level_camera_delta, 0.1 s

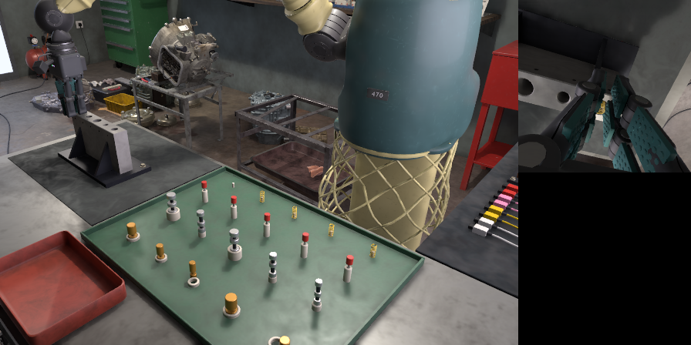R -489 382 1064, 0 100 0, -74 0 68, 10. Camera 522, 0 48 88, 100 0 0

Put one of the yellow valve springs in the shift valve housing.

R499501500500500500520
